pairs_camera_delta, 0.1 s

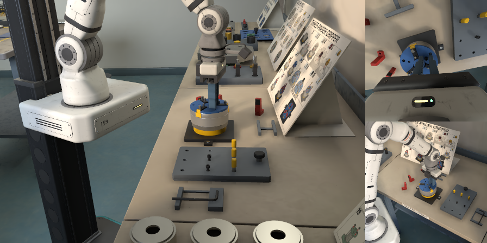R 86 -53 1055, 4 92 39, -30 38 -87, 14. Base. Camera 468, -5 -92 -39

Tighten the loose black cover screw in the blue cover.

position x=+0 y=+0 z=+0 rotation rx=-1.4 ry=-24.8 rz=-10.5 | base forward=+0 left=+0 turn_left=+0.0
